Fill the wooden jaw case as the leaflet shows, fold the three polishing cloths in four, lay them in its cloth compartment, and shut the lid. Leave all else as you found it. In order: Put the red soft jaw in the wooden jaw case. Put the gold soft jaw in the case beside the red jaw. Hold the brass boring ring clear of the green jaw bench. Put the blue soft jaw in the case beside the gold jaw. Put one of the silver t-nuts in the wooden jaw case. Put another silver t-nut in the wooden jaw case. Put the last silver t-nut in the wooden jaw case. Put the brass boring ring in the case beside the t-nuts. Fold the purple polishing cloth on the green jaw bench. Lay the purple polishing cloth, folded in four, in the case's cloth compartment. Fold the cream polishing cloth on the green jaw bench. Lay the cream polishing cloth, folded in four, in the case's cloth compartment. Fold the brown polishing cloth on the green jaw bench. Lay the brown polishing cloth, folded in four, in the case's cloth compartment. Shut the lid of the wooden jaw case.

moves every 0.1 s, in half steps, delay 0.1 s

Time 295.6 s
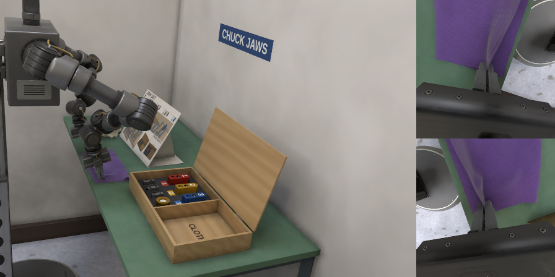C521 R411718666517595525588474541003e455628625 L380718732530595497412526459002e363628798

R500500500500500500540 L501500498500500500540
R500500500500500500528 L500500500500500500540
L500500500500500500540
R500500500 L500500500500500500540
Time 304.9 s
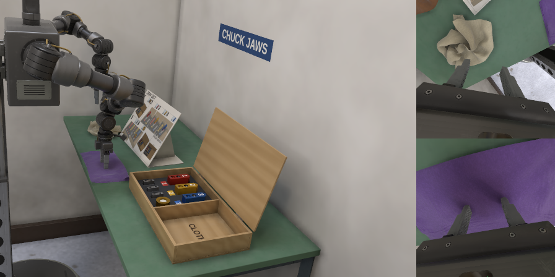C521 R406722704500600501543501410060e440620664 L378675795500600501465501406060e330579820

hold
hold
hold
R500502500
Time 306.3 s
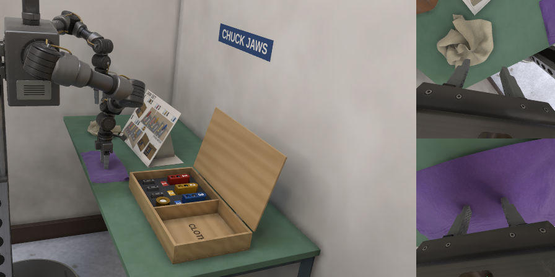C521 R406722703500600500543500409058e439620664 L378675795500600501465501406060e330579820

R500504500500500500497
hold
R500504497500500500497
hold
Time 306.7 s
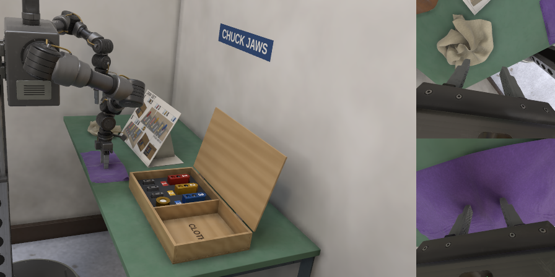C521 R406722704500600500543500409053e439620664 L378675795500600501465501406060e330580820

R501504498500502500497
hold
R500504500499500502497
hold
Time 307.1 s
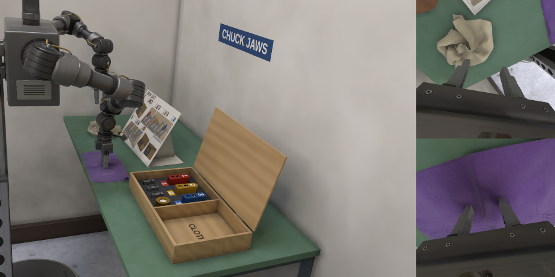C521 R406722703500600500542500409047e439620664 L378675795500600501465501406060e330579820

R500504500500500500497
hold
R500504497500500500497
hold
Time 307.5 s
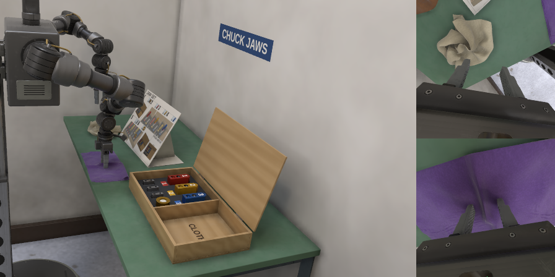C521 R406722704500600500542500409043e439620664 L378675795500600501465501406060e330579820

R501504498500500500497
hold
R501504498500500500497
hold
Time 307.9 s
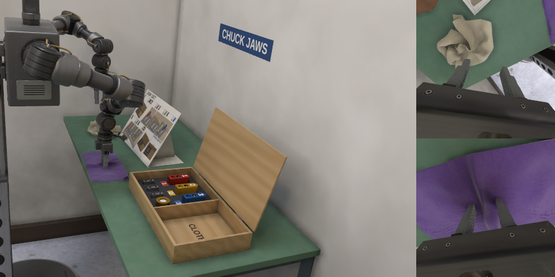C521 R406722703500600500542500409038e439620664 L378675795500600501465501406060e330579820

R500504500500500500497
hold
R500504500500500500497
hold
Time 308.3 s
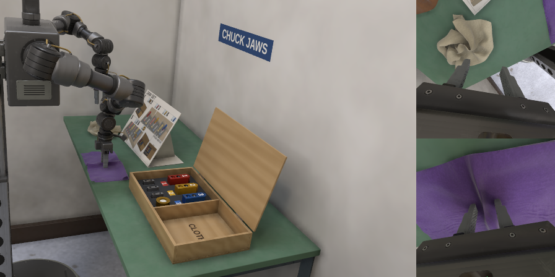C521 R406722704500600500542500409033e439620664 L378675795500600501465501406060e330579820

R501504498500500500497
hold
R501504498500500500497
hold
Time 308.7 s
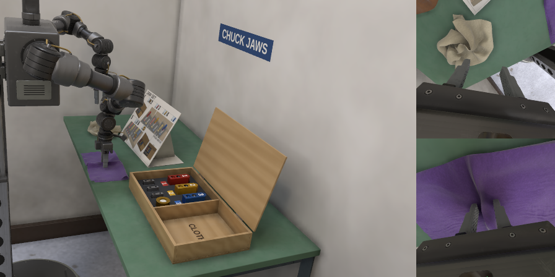C521 R406722703500600500542500409028e439620664 L378675795500600501465501406060e330579820

R500504500500500500497
hold
R500504500500500500497
hold
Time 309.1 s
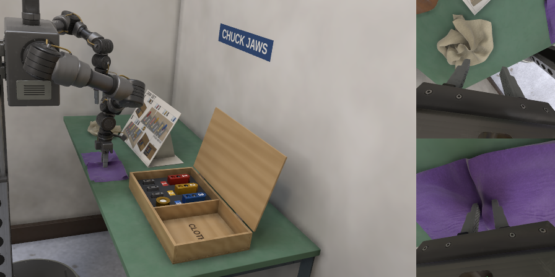C521 R406722704500600500542500409023e439620664 L378675795500600501465501406060e330579820

R500504500500500500497
hold
R501504498500500500497
hold
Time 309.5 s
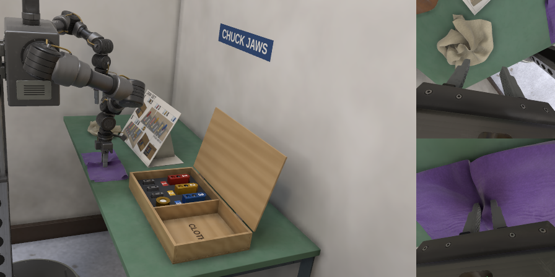C521 R406722704500600500542500409019e439620664 L378675795500600501465501406060e330579820

R501504498500500500497
hold
R500504500500500500497
hold
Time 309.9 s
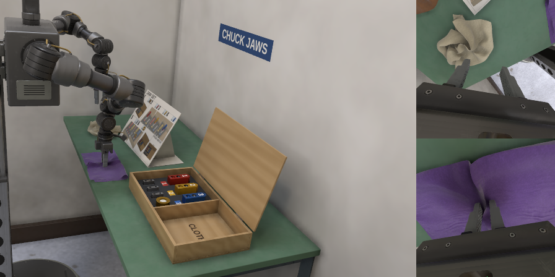C521 R406722704500600500542500409014e439620664 L378675795500600501465501406060e330579820

R500504500500500500497
hold
R500504500500500500497
hold
